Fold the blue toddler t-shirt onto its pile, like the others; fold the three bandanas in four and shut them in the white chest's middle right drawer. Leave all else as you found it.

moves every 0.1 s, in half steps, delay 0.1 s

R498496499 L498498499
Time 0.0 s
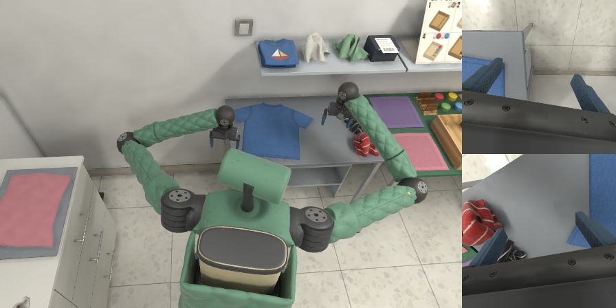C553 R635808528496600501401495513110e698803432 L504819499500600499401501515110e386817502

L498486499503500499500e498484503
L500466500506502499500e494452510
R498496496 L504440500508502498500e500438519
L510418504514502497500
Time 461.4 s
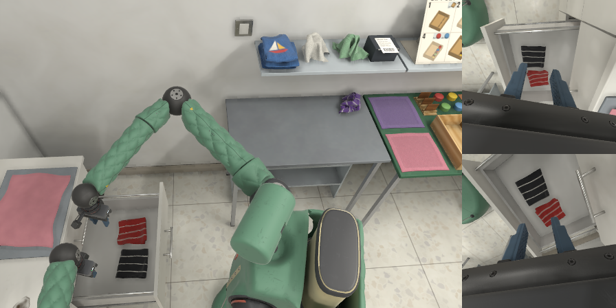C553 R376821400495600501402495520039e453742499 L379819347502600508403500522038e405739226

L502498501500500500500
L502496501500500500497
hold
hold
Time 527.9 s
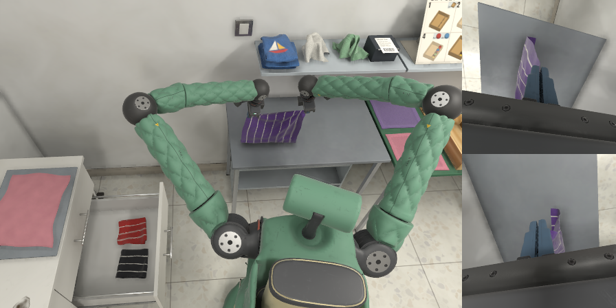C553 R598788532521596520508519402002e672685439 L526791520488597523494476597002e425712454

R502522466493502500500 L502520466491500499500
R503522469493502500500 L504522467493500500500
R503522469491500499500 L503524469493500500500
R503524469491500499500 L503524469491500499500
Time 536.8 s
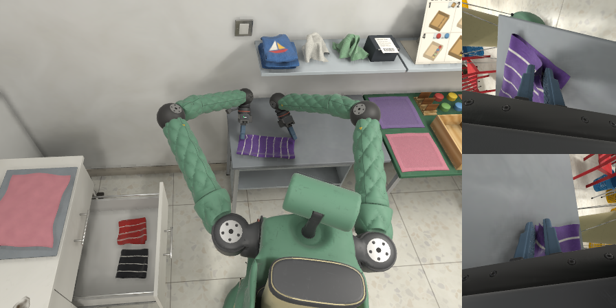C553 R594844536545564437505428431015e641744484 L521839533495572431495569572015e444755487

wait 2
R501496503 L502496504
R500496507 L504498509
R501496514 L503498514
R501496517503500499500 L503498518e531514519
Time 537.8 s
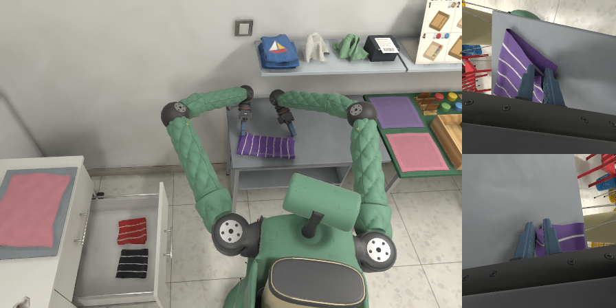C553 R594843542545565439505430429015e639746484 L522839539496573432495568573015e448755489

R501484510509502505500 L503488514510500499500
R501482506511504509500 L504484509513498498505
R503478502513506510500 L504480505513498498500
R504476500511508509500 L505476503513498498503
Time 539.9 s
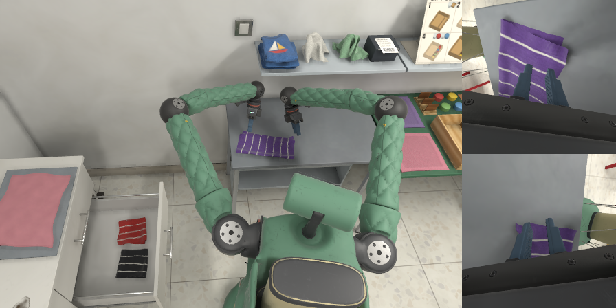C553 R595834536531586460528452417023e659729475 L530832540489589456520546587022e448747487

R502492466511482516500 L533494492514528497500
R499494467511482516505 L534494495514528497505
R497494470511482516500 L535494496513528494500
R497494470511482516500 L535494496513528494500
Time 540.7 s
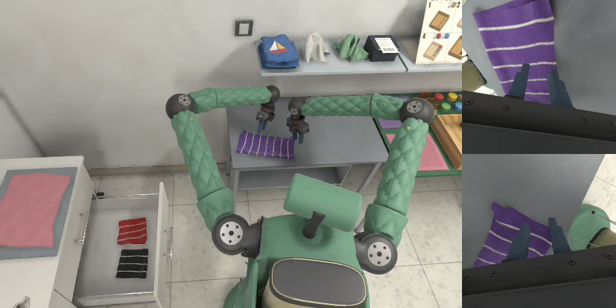C553 R594833524520597483560474424031e678723466 L544832539484596476559528575031e454744489

R496498469512476507500 L540498496502528489500e526518516
R496498469511476509503 L541498495502528489500e526520516
R494500468511476509500 L543498496502528489500e526522516
R493500470512476507500 L541496495504528490504e526522516
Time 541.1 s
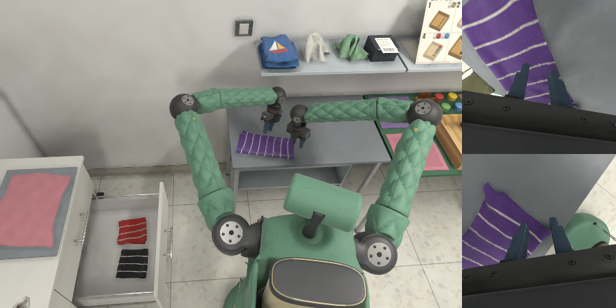C553 R592833517516598495574484435034e683721462 L552833540487597480576522561031e457745491

R492500474512476507500 L541498495502530489500e527516514
R493500477511476509503 L541498495502528489505
R492500479511476509500 L543498496503528488500
R493498481512476507500 L542498493502528489507
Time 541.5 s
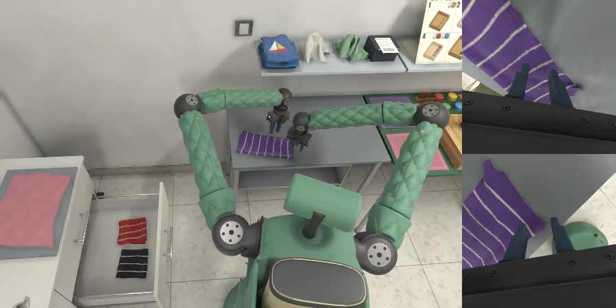C553 R590834512510599506586494449037e688721459 L561833540491598484589515543031e461747493

R492500486512476507500 L542498493502528489500
R495502490510478506500e515514498 L542496493504528490500
R494504491507480504500e508514502 L542498493501530494500
R493504493503482502505e502516508 L540502492499530497500
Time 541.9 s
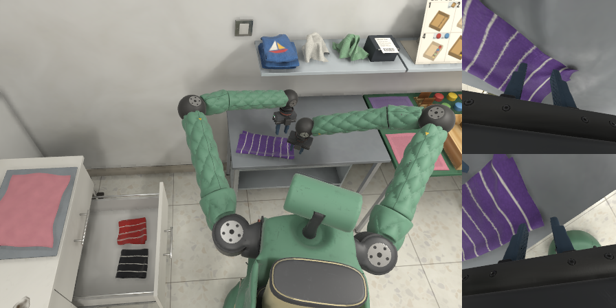C553 R589835510504599515593502464037e693722457 L570834540495599487597508523038e464750494

R493508496503484499500 L537506493498530499500
R491512495503484499500 L540510492498532499505e551516517
R489516495503484499500 L540512492500532500500
R488516497503484499500 L540510492500530500500
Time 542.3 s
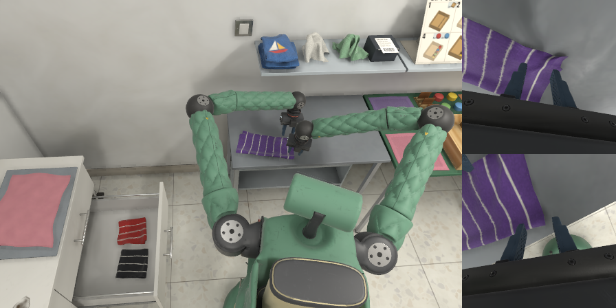C553 R587837509502598517597502476042e693723457 L579836540493599487600507499038e472752497

R489512498503488499500 L532508494500524500497
R494508499502492501503 L522506495500516500500
R497502498500496500500 L512502496500508500500
R498498499500498500500
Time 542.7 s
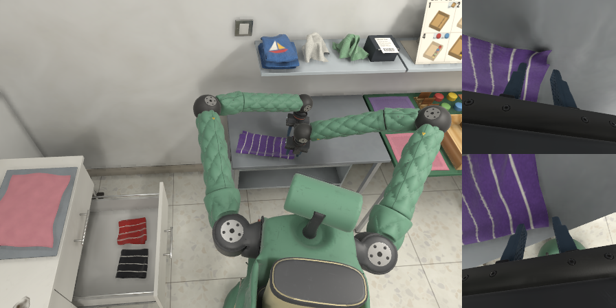C553 R585840509501598519599502484042e692725459 L585838540491599488598507484040e480754499

R498496499500500500495
hold
hold
hold
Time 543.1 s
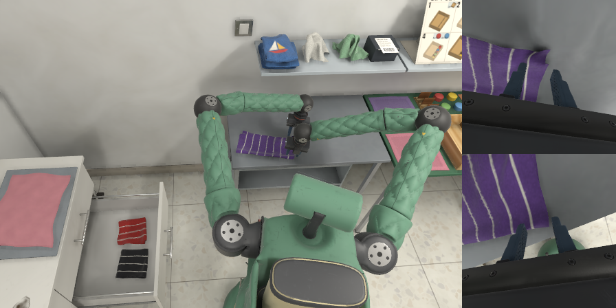C553 R585840509501598519599502484040e692726459 L586838540491599488598507483040e480754499

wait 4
R497498498 L497496498
hold
hold
hold
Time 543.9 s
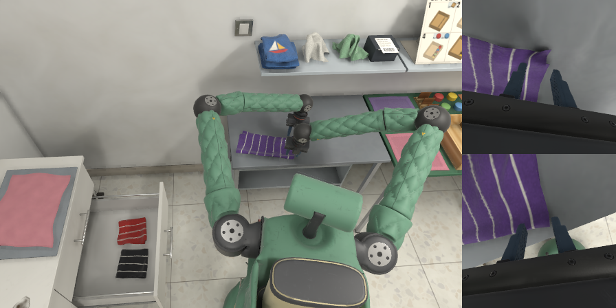C553 R585840509501598519599502484040e691726459 L585838540491599488598507483040e480754499

R500502500 L499502497
R500506500 L499506497
R501512498 L502512497498502499500
R501516498503500499500 L502516497
R501518498 L502518497499500502500e517516506
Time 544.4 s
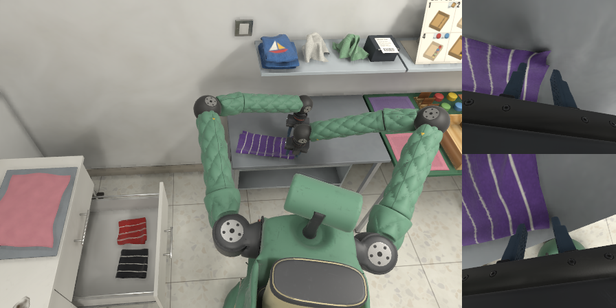C553 R585842509501598518599502484040e691727460 L586840540491599488598507483040e480755500

R502516497 L500516496499500502500
R502512497e494512510 L502512497
R501510498 L499510497
L498504499
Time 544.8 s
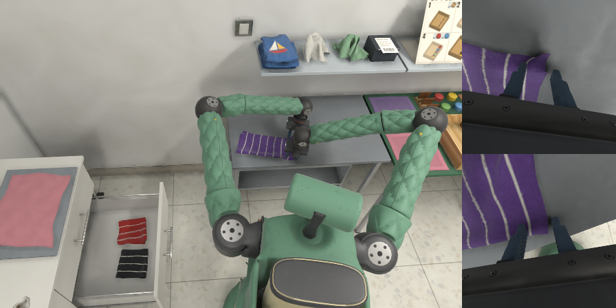C553 R585846509501598520599502484040e691728461 L586844539490599487598508482040e481757500

hold
hold
hold
L499498497
R498500499 L499500497
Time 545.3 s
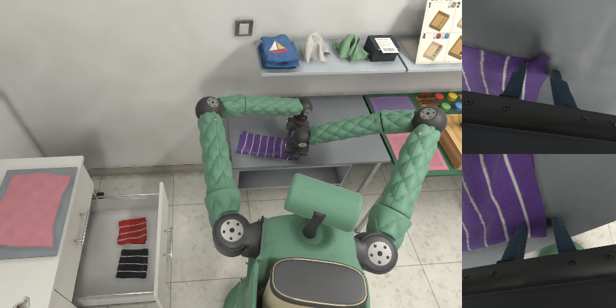C553 R585847509501598520599502484040e691728461 L586845539490599487598507482040e481757500

L499502497
R498502499 L498502499
R498502499503500499495 L497500498500500500496
R496502500 L494502499
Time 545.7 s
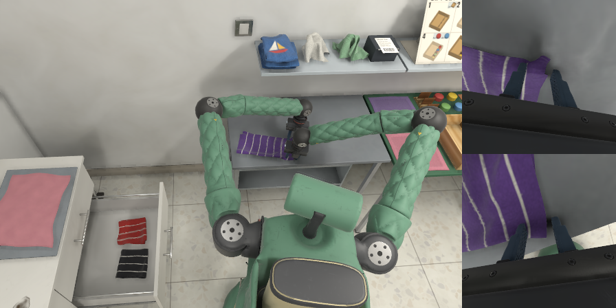C553 R585847509501598520599502484040e690729462 L586846539490599487598507482040e481758500

R493502500500500500490 L494502499500500500490
R493502500 L491500499
R491502499499498502483 L491500499499500502494
R488500500 L490500501
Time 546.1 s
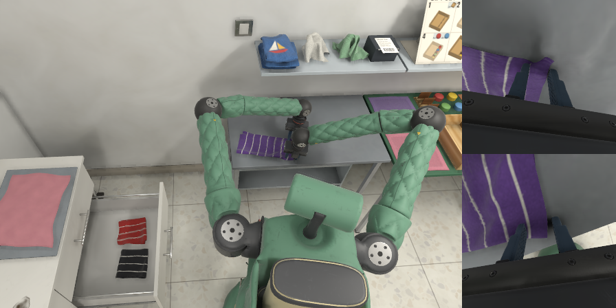C553 R585847509502598520599501484041e689729462 L585846539491599487598507482025e480758500

R488500500502500501478 L490500501500500500493
R490500501 L488500500
R491500499502500501493 L491500499502500501494
R494500499 L494500499
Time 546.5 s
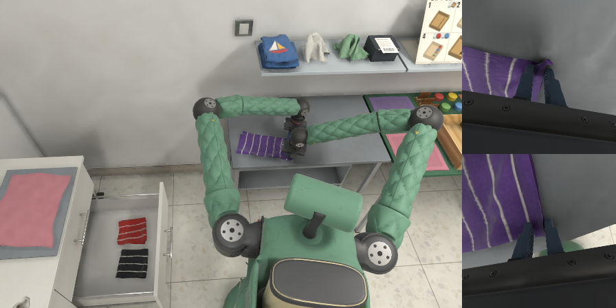C553 R583847510501598520599502485014e688729463 L583846540491599487598507483013e479758500

R494502499500500500495 L494500499500500500496
R494500499 L491500499
R494502499 L494500499500500500495
L496500500
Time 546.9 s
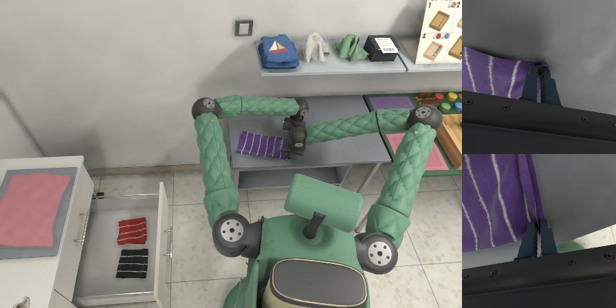C553 R581847510501598521599502485007e687729464 L582846540491599487598507483002e478758500

hold
R499502497
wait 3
L500498496500500500515
R499500497503500499500 L502496497
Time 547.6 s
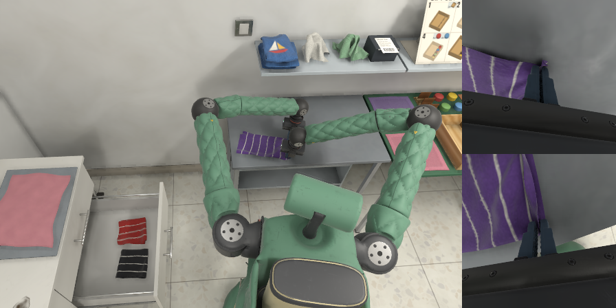C553 R581847510501598521599502485007e687729464 L582846540490599487598507483002e477758500

R499500497506500499500 L507492497
R499500497508502498500 L509488496502500501509
R500498496510502499500 L511486493
R500498496510500499495 L510486492503500499505
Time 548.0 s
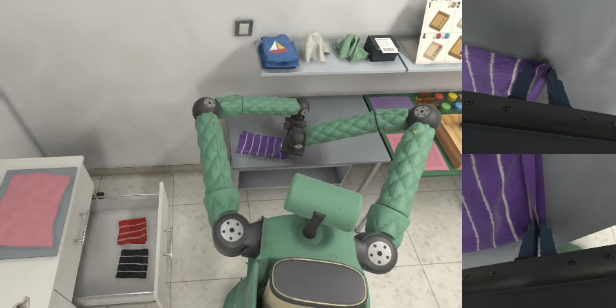C553 R581847510502597525599502484006e686728464 L583844540490599487598508483026e478758500

R499498497510500499500 L505486491504500500500
R499498497508500498500 L502488492506500499500
R501498498508500498500 L498490492507500497500
R501498498507502497500 L495490492508500498504
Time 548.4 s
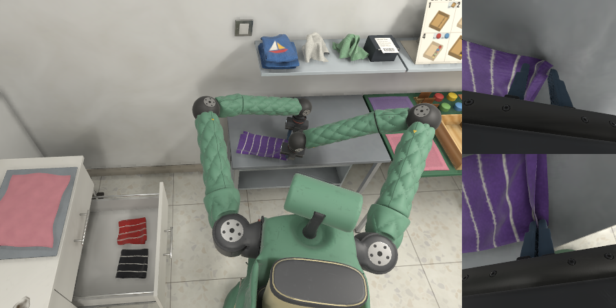C553 R581847510503595531599502484002e685727464 L584842538491599491598508483031e479756499

R500498500506500499500 L493490489510502499500
R498500499506500499500 L490490489508502498500
R501500498506500499500 L490492489507500500500
L493494493
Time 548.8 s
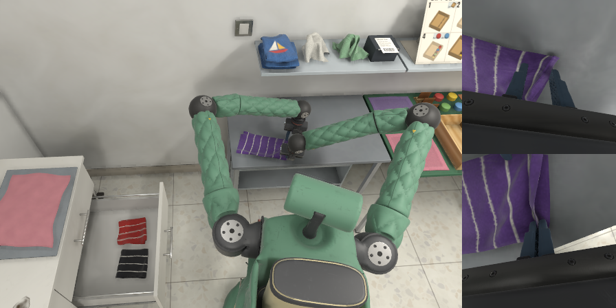C553 R581847510504593536599502484002e684727464 L582841536492600497598507483035e475754498

L496498495503500499500
hold
hold
hold
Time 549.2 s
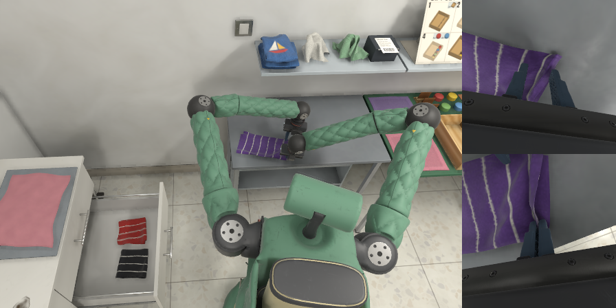C553 R581847510504593536599502484002e684727464 L582841536492600499598508483035e474753498

R501500498502502501500 L503496495499502502500e514504504
R501500498503502499500e494504506 L510496492499506502500e518504504
R501500498503500499500 L514498490497510501500e517510506
R500500500504500500500 L515498488497512501500e519512507
R501500498506500499500 L513498487497512501500
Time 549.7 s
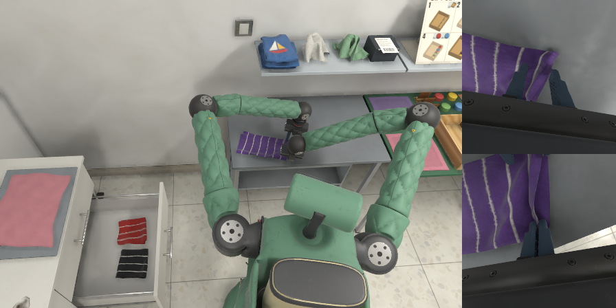C553 R581847510504593538599502483002e684726464 L583840535491600498597508479035e476753498

R501500498506500499500 L512498488497512501500
L504500493497510501500
R501500498503502499500 L500502496
L500510496500502500500
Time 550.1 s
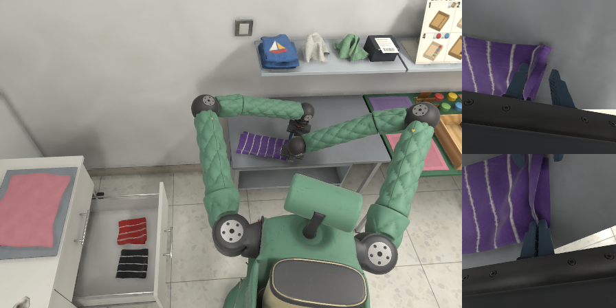C553 R581847510504591541599503483002e684726464 L586841533490599497595508470035e478753499

L499516494500502500500
L499516497
L498510499
hold
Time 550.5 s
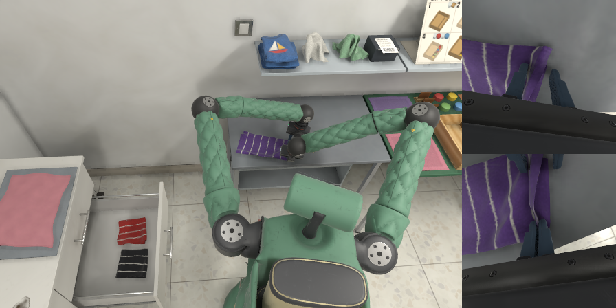C553 R581847510505591542598503483002e683726464 L586844533490599496595508469035e478755499

hold
L501498498
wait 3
L498498499
L498500499
L499504497
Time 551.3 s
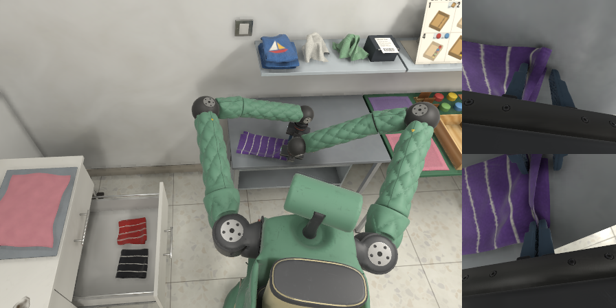C553 R581847510505591542598503483002e683726464 L586845533490599496595508469035e478756499

L499504497
L499504497
hold
L498504499499500502497
L496504500
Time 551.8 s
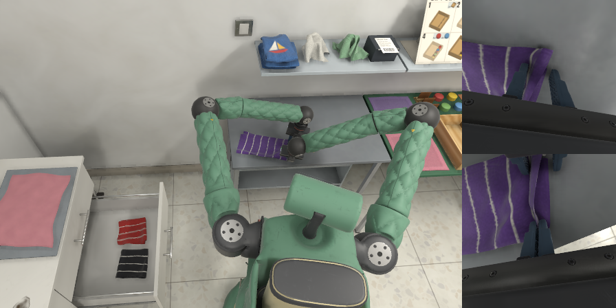C553 R581847510505591542598503483002e683726464 L586846533491600497595508469035e478756499

L494504499501500503493
L493504500502500504500
L493504500501500506495
L490502501501500506500
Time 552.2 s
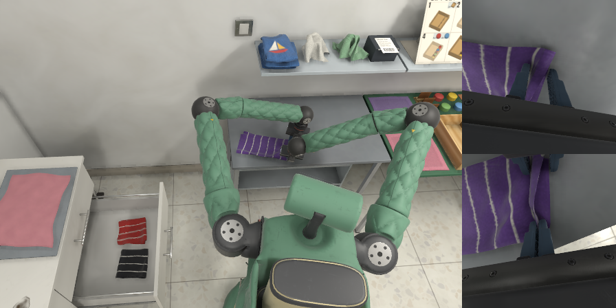C553 R581847510505591542598503483002e683726464 L586846533490599497595508469030e478756499

L490502501501500506495
R498500499 L490504501501500506500
L491502499502500508494
L490502501502498508500
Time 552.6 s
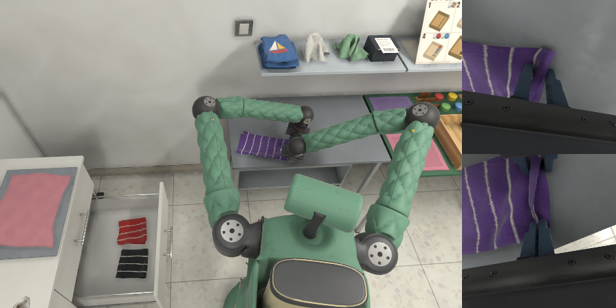C553 R581847510505591542598503483002e683726464 L585845533488599498594511468022e478756499

L491502499502498508494
L490502501502500508500
L491502499502500508496
L490500501502500508500
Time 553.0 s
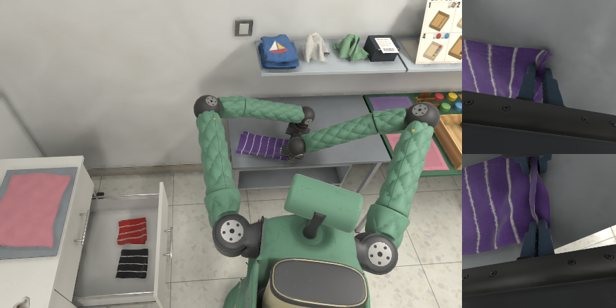C553 R581847510505591542598503483002e683726464 L584845533483599499594516469013e480754499

L490500501502500508496
L493502500503500507500
L496500500
L496500500501500503500
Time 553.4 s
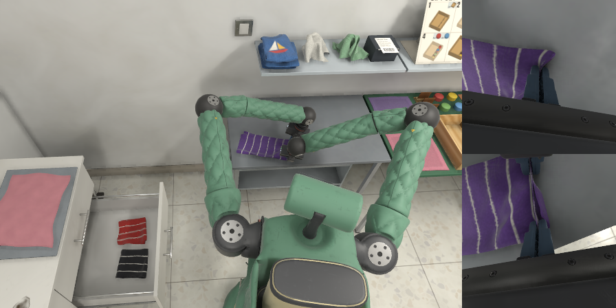C553 R581847510505591542598502483002e683726464 L583845534478598500593521469003e482753499

hold
L497502498
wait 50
L498500499
R499498497 L497498498
R497490498498502503500 L494488499498496499500
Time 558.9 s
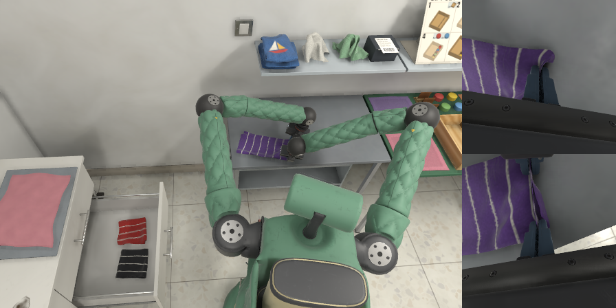C553 R581847510505591542598503483002e683726464 L582845534478597501593521469003e482753499

R492478498497504505500 L490476496496492495500
R487464494496506510500e510494492 L486458496493488493500
R481454493496506510500 L480448495492484490500
R476452493494500506500 L475446494494488494500
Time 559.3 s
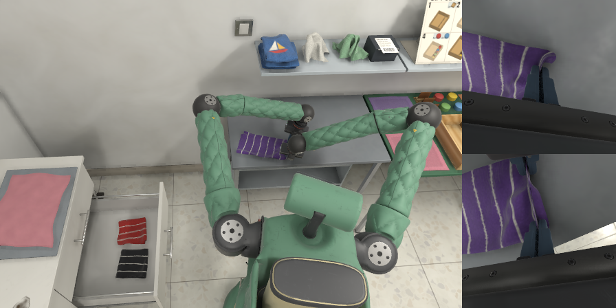C553 R579843510502592540598506480002e685725463 L580841533481598496595518474003e478752498

R474452493496496500500 L470450496497492498500e473488490
R472452492497494498500 L468450494497492498500e470484488
R469452490497492498500 L465452492497492498500e470488488
R467450489497492498500 L464452490497494498500e470492488
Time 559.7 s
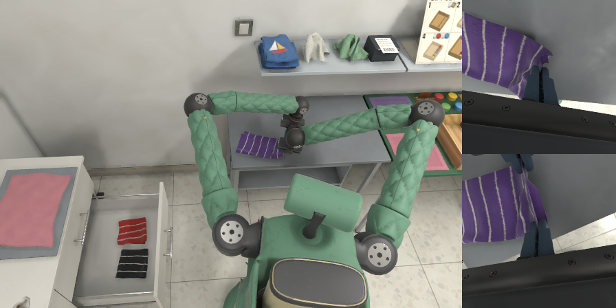C553 R574833508500593537598507481002e683719461 L574830532484598492597514481003e469748495

R471450487497494498500 L465452488497494498500e466492486
R473452486498492499500 L468452487497492498500e468492487
R475452487498490499500 L470452488498490496500e471490487
R476452485498490496500 L471452487499488497500
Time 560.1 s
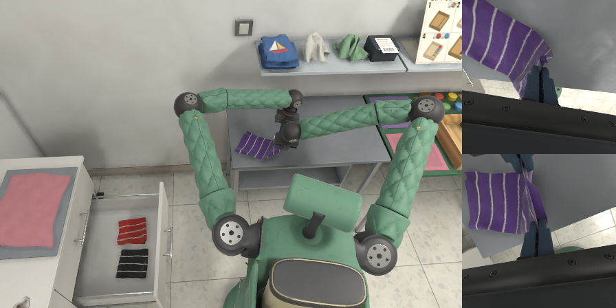C553 R567822506500594535599505487002e680713459 L566821530487598489598511486003e460744491

R476452483498488496500 L469452486499488497500
R477452484499488497500e489484495 L470450484498488496500
R477452484499488497500 L472452485498488496500
R480452483498488496500 L472452485499488497500
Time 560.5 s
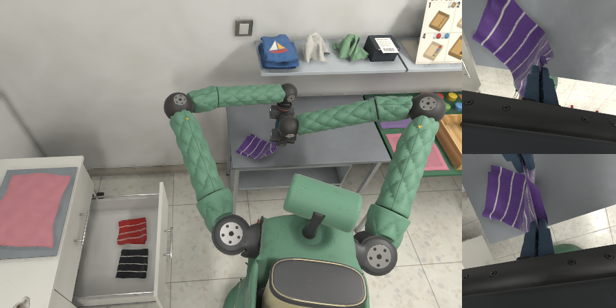C553 R562812503499594534600503496002e677708457 L559811527491599487600508495003e451740487

R483450485498488496500 L472450485498488499500e476486483
R487448490499484497500 L471446487499484497500
R488446493499480497500 L472444488498480496500
R489444495499476497500 L470442488499476497500
